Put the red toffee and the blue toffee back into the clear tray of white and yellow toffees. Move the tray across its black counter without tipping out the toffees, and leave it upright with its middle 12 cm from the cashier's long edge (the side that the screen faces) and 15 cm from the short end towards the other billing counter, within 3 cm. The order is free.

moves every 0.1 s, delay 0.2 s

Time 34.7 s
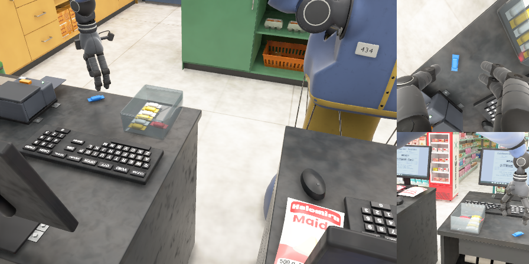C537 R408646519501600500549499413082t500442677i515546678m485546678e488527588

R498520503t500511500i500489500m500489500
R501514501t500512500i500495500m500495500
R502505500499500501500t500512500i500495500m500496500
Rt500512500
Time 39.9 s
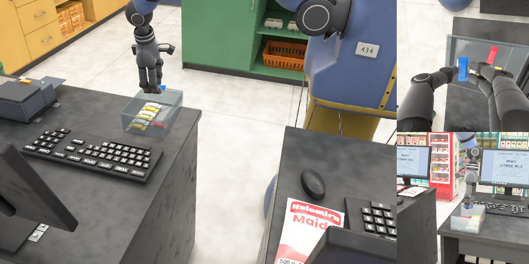C537 R470636495511597521477523406018t500480676i515519678m485520677e500500567

R508499498500502499500
hold
hold
hold
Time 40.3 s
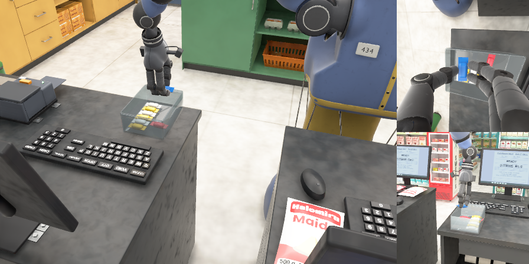C537 R474636494512597522473525407018t500480676i515519678m485520677e500500567

hold
R502506500
R502514499500501500500
R501524499
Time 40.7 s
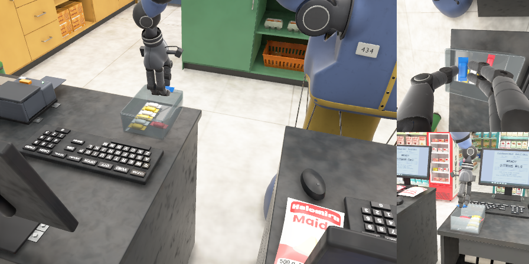C537 R474637493512597522473524407018t500480676i515519678m485520677e499501566

R501530499500501500500
R502530500
R502527500e487518495
R502522501
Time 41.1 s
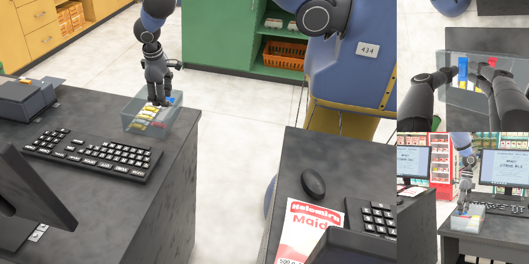C537 R474650493513597522472525407018t500480676i515519678m485520677e493509564

R502517501
R501512501
R501509500
hold
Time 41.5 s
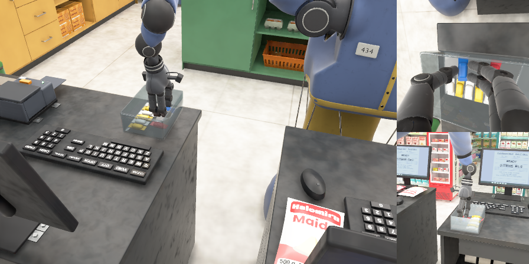C537 R474658493513597522472525407018t500480676i515519678m485520677e490513563

Rt500505499i500494498
hold
hold
R501499501t500505498i500496498m500496499
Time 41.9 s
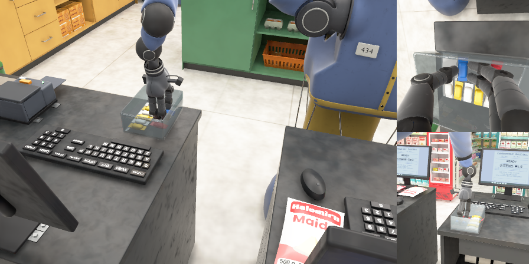C537 R474660493513597522472525407018t500479676i515519678m485520677e489515563

Rt500502500i500499500m500499500
R501498500t500499500i500501500m500501500
Rt500498500i500502500m500502500
Rt500497500i500503500m500504500
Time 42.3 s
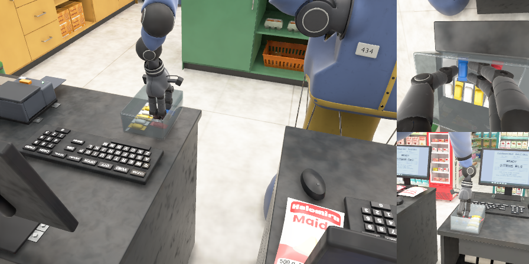C537 R474660493513597522472525407019t500479676i515520678m485521678e489515563

R501498501t500496500i500505500m500505500
Rt500495500i500505500
Ri500504500
hold
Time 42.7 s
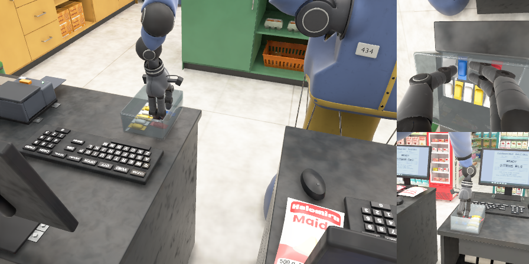C537 R474660493513597522472525407027t500475677i515524678m485525678e489515563

Rt500499500
R501497501t500499500
R501490501
R501481500
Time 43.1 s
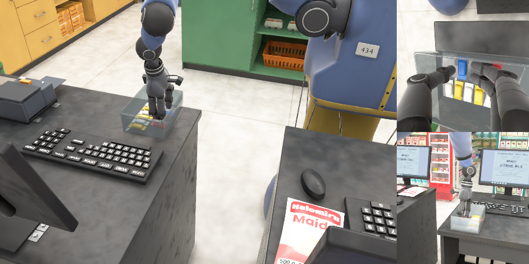C537 R474660493513597522472525407032t500472676i515526678m485526678e489515563

R500468500
R498457500e516477502
R496450500e519473501
R494448499e520473499
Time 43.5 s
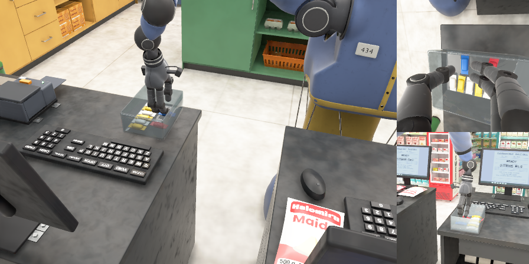C537 R473650493513597522472524407033t500472677i515526678m485526678e492510565

R493450499e519475497
R494453500e518477495
R494458500e517480494
R496465500e513485493
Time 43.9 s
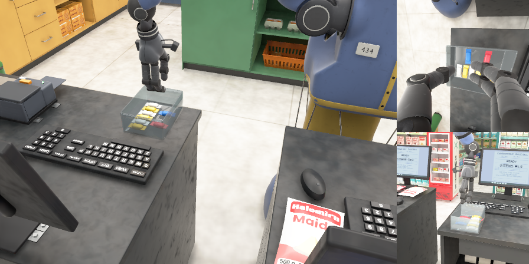C537 R470626492513597521472524407033t500471677i515526678m485526678e504495566

R497475500e508490493
R499484500e505493494
R500492500
hold
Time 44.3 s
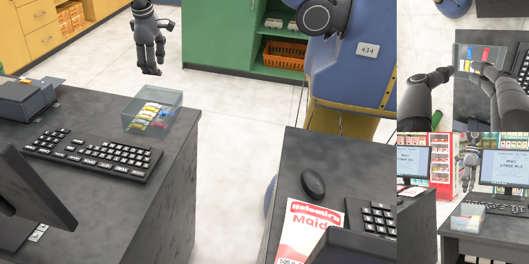C537 R468615492513597521472524407033t500471677i515526678m485526678e509489565

R501498501
hold
hold
hold
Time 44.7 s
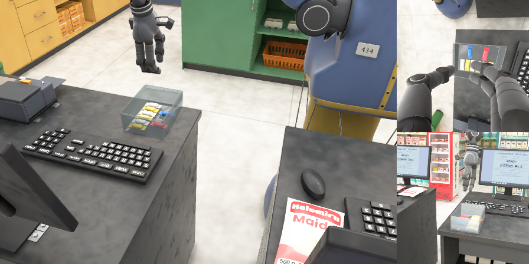C537 R468614492513597522472525407033t500471677i515526678m485526678e510489564

hold
hold
hold
hold
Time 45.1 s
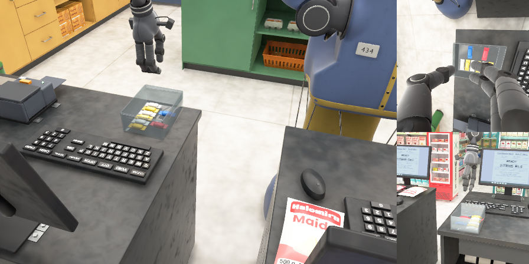C537 R468614492513597522472525407033t500471677i515526678m485526678e510489564

hold
hold
hold
hold
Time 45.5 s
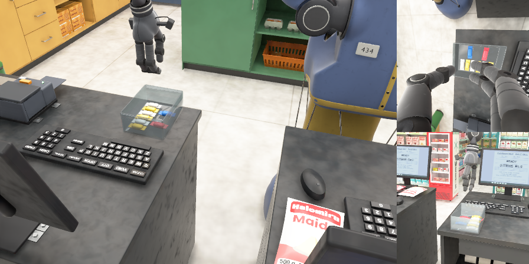C537 R468614492513597522472525407033t500471677i515526678m485526678e510489564

hold
hold
hold
hold
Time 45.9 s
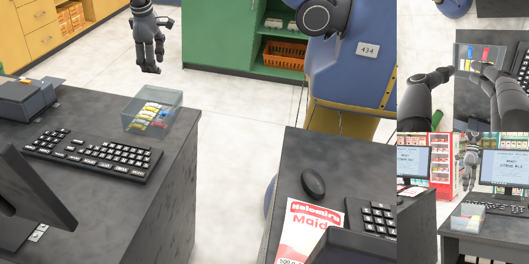C537 R468614492513597522472525407033t500471677i515526678m485526678e510489564

done
